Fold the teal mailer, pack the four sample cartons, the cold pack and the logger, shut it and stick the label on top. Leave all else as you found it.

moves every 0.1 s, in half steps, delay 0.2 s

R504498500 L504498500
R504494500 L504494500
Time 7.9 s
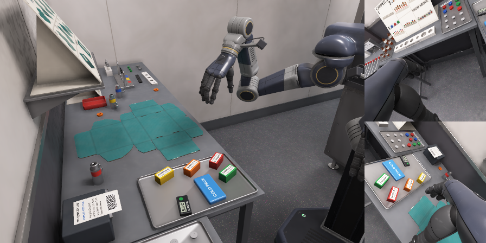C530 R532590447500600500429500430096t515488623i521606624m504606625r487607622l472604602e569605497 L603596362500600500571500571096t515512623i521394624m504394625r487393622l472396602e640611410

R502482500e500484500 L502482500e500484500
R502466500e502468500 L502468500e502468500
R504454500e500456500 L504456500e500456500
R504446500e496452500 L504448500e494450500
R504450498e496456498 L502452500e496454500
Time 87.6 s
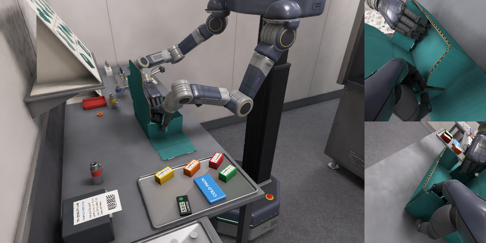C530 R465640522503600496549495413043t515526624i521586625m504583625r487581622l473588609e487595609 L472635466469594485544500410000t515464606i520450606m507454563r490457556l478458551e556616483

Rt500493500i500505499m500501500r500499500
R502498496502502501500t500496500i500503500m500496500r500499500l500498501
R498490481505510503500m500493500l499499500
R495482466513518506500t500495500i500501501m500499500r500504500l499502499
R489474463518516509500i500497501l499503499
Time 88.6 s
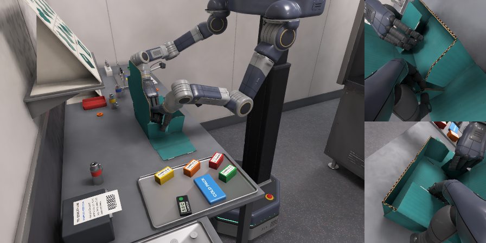C530 R461632513496600509540510409081t515500624i521598625m503594625r487594622l473596607e479586600 L472635466469594485544500410000t515464606i520450606m507454562r490457556l478458551e556616483

R499484497469498487500t500497500m501503500r500503500 Lt503482490i503514490
R499484502469498487500t500497500i500502500m500503500r500503500
R501484503469500487500t500497500i500503500m500503500r500503500l500501500e521526517
R499484502469500487500t500497500m500503500l500501499
R498484504470500485500i500502500m500503500r500503500l500502499
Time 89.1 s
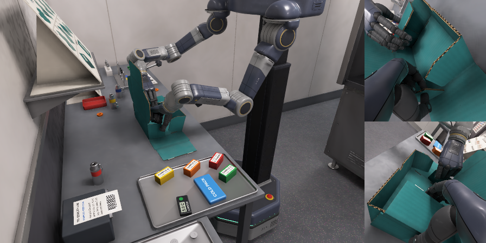C530 R460626511507598484540483410090t515494624i521599625m504599625r487600622l472600605e485593605 L472635466469594485544500410000t515464606i520450606m507454562r490457556l478458551e556616483

R499484506470500485500t500498500i500502500m500503500r500503500
R498484508469500487500t501498500i500502500m500503500r500503500l499504498
R499484506470498488500
R501490503484498492500
hold
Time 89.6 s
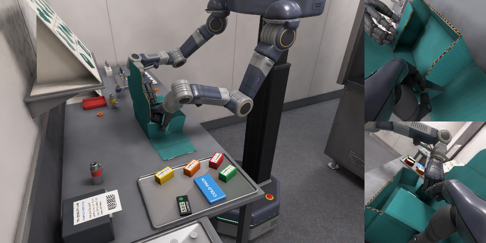C530 R460621511519587455536451420096t515490624i521604625m504604625r487604622l472602603e491601606 L472635466469594485544500410000t515464606i520450606m507454562r490457556l478458551e556616483

R501500498500500500500t500501500
hold
R502502501t500503501i500494500m500495500r500497500l500497502
R504508509507498504500m500489500r500489500l500492504 L500514500
R504514518513496506500i500491500m500491500l500491504 L501516503
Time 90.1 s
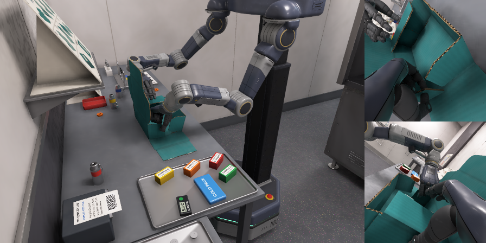C530 R459621512522585451535447423096t516489623i521603625m504604625r487604622l472603603e492602606 L472635466469594485544500410000t515464606i520450606m507454562r490457556l478458551e556616483

R506514519513502504500t500503500i500499500m500499500l500495503 L502516501
R510512516512512504500t500511502i500496501m500500501r500496500l500497501e512504526
R513508513510522503500t500503500i500496500m500496500l500497501
R517504511510530503500t500504500m500495500r500498500l500498501
R520504510510532503500i500497500m500495500
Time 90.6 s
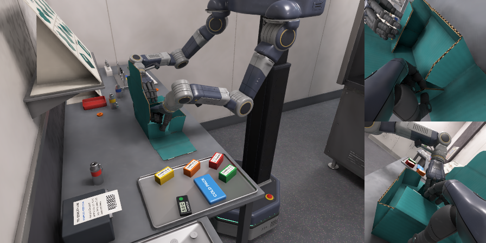C530 R461624516516590460533456416083t515497625i521595626m504596626r487593622l472592608e495603611 L472636466468594485544500410000t515464606i520450605m507454562r490457556l478458551e556617483

R520502510508532502500t500503499m500498500l500504499
R518504509508532502500t499503500
R518506509511532501500t499500500i500503500m500501500r500503500l500504498
R521506508511534501500i500503500e538516517
R521506508509534500500t500495500i500506500m500502500r500506500l499506497 Lt502483491i503514489
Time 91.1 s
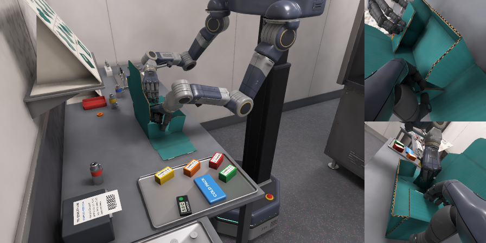C530 R465625519502593464506464407078t515501624i521592626m504595625r487592622l473592608e508609618 L472636466468594485544500410000t515464606i520450605m507454562r490457556l478458551e556617483

R523506507507532499500i501505500
R523506507508532497500t500495500i501507500m500501501r500506500l499506497
R522504504508532497500t500496500i501506499m500501501r500505500l499506497
R521506504508534497500t500499500i501500500m500499501r500500499l499504498
R519506498504534500500t500508501i500494501m500495500 L501516498
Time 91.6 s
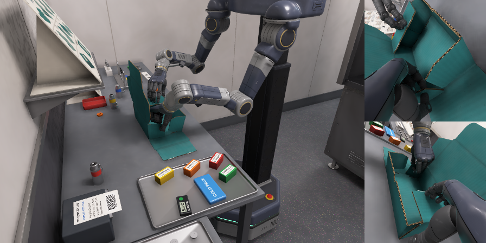C530 R470625522492595470475469408094t515494625i521602625m504604625r487599622l473595607e521616618 L472636466468594485544500410000t515464606i520450605m507454562r490457556l478458551e556617483

R514506494502534501500t501518502i499489502m500490501r500495500l499500500
R513506491500534500500t501527501i499484503m500488501e558524460
R510506489499530502500t501526500i499484502m500489501e552518463
R501506489497510501500t501525498i499484502m500489501r500498500e524508483
R491508491497488501500t501525497i500485501m500491500e489496508
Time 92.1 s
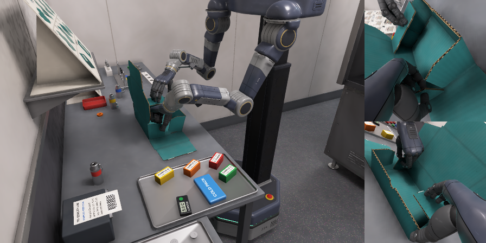C530 R474625520482595474447468422073t516510626i521595627m504600625r487596622l473594608e537623608 L472636466468594485544500410000t515464606i520450605m507454562r490457556l478458551e556616483

R486510493498478504500t501522494i500486499m500491499r500497500l499500500e469490522
R486510493499478502500t501529490i500474495m500479498r500493500l500496501 L503516499
R490512493507488495500t500521492i500480496m500483498r500485500l500488501
R495514493516500490500t499512495i501486497m500487499r500482500l500486501
R497516496515502492500t498507498m501489500r500484500l500486499
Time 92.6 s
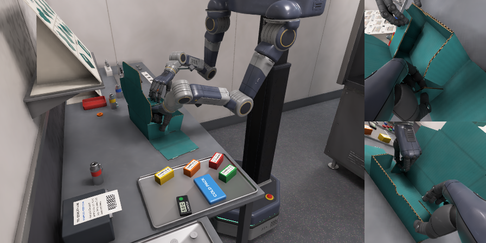C530 R472625518482593468455464418037t518529624i520578626m504584625r487590622l473589609e530621612 L472636466468594485544500410000t514464606i520450606m507454562r490457556l478458551e556616483

Rt498504499i501494499m501492500
Rt498502499i500497500
Rt498500499i500499500m500495500
R501520503504500496500t498498500i500501501
R502518505498498499500 L501520503
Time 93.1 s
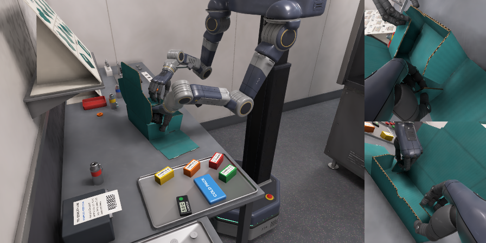C530 R471624517484595473454469417038t517524624i521573625m504581625r487577622l473573609e526620611 L472636466468594485544500410000t514464606i520450606m507454562r490457556l478458551e556616483

R504514506489496504500t498498501i500502501 L500522504
R504508504483498507500t499493500i500506500m501499500r500505499l499510500 Lt506481489i503513492
R503502504480498508500t499493500i500504500m501499500r501503499l499508500
R503496504479496510500t500492500i500505500m501502500r501507499l500508500e512480553
R501502498506500496500r500503500 L500500500500500500500
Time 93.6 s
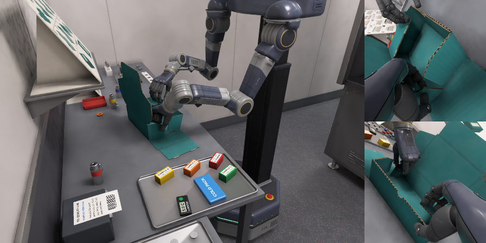C530 R472624518478589460457454422046t515518624i521578625m504579625r487579622l472581609e538622613 L472636467468594485544500410000t514465606i520450606m507454562r490457556l478458551e556617483

Rm500501500
R502502496
Li503514490
Rm499500501
Rr500499500
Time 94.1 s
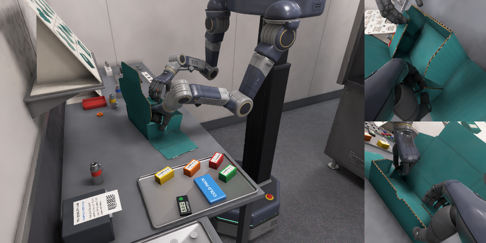C530 R471624517479590462457457421053t515513624i521580625m504581625r487582622l473583609e537622612 L471636466468593485544500410000t515464606i519450607m507455563r490457556l478458551e556617483

Rm499499501
R504500502490500506500e506492528 L504512500
R505498507479498512500t500498500i500502500m500501500r500502500l500502500e506474568 L508522502499502497500
R504498509481498511500t500494500i500507500m500506500r500507500l500506500e500472563 L508524502500502496500
R502500505t500494500i500506500e497488528 L507524504
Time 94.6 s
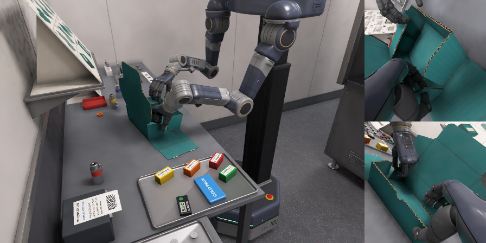C530 R472623518475586455459449424053t515513624i521581625m503581626r487581622l473584609e538619619 L471636466467593484544500410000t515464606i520450606m507454562r490457556l478458551e557617483

R503500499498500499500e498500504
Rr500501500
hold
R500500500
R496502503500496500500
